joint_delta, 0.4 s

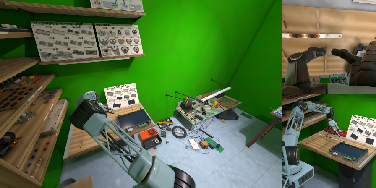R joints -39 62 -42 64 33 68 92, 868 262 92, 0 -10 -99, -1 -99 10, 14, tips 0 -21 157, 30 123 159, 0 17 159, -30 124 157. Torso joints 507. Base. Camera 22 168 840, 77 -34 -54, -40 -91 0

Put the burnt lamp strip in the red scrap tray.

R496561513356496565587501t500501501i500502498m500502501r500500500
